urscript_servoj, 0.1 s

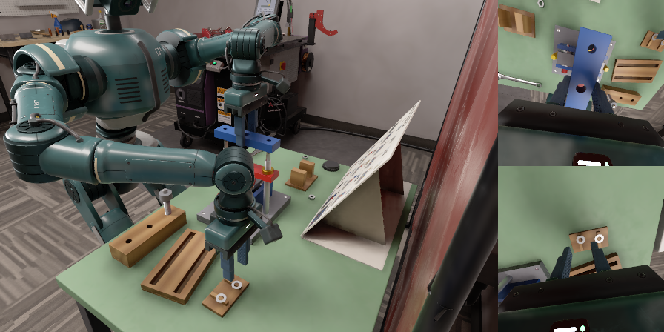R joints 85 32 -90 66 -93 85 -146, 582 -228 71, 0 0 -100, -1 -100 0, 36. L joints 108 13 -96 86 -72 90 -108, 455 2 220, 0 0 -100, 0 -100 0, 40. Torso joints 355. Base. Camera 827 -572 522, -47 74 -49, 84 54 1
servoj([1.4753, 0.5630, -1.5703, 1.1485, -1.6239, 1.4890, -2.5482]) # right
rq_move(171) # right
servoj([1.8898, 0.2317, -1.6757, 1.4998, -1.2608, 1.5651, -1.8911]) # left
rq_move(163) # left
set_torso([0.355])
set_base([0.000, 0.000, 0.0000])

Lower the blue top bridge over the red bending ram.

servoj([1.4756, 0.5650, -1.5703, 1.1526, -1.6244, 1.4887, -2.5460]) # right
servoj([1.8907, 0.2326, -1.6746, 1.5047, -1.2619, 1.5646, -1.8871]) # left
rq_move(186) # left
set_base([0.000, 0.000, 0.0002])
